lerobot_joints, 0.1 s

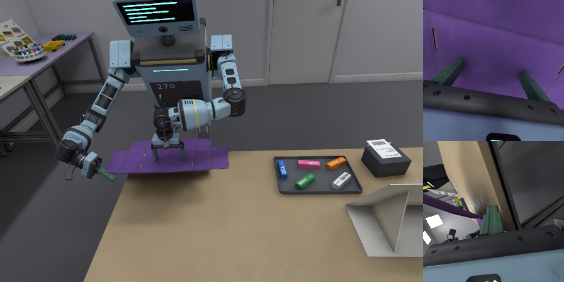R joints 68 29 -21 72 89 -78 24, 628 -207 37, 23 82 -53, -13 -52 -85, 0. L joints 105 13 -88 91 77 -89 78, 483 5 15, 1 0 -100, 1 -100 0, 110. Torso joints 394. Base. Camera 1389 281 782, -80 -7 -60, -4 100 -6
{"right_j1.pos": 68.0, "right_j2.pos": 29.2, "right_j3.pos": -21.1, "right_j4.pos": 72.0, "right_j5.pos": 88.7, "right_j6.pos": -77.8, "right_j7.pos": 24.4, "right_grip.pos": 0, "left_j1.pos": 105.0, "left_j2.pos": 13.3, "left_j3.pos": -88.2, "left_j4.pos": 91.5, "left_j5.pos": 77.0, "left_j6.pos": -89.0, "left_j7.pos": 78.4, "left_grip.pos": 100, "t1.pos": 394.4, "forward.pos": 0.0, "left.pos": 0.0, "turn_left.pos": 0.0}

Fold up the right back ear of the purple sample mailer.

{"right_j1.pos": 64.4, "right_j2.pos": 30.3, "right_j3.pos": -21.5, "right_j4.pos": 78.4, "right_j5.pos": 86.3, "right_j6.pos": -75.2, "right_j7.pos": 29.5, "right_grip.pos": 0, "left_j1.pos": 104.3, "left_j2.pos": 13.3, "left_j3.pos": -88.7, "left_j4.pos": 91.2, "left_j5.pos": 76.3, "left_j6.pos": -88.3, "left_j7.pos": 78.2, "left_grip.pos": 100, "t1.pos": 394.0, "forward.pos": 0.1, "left.pos": 0.1, "turn_left.pos": 0.0}
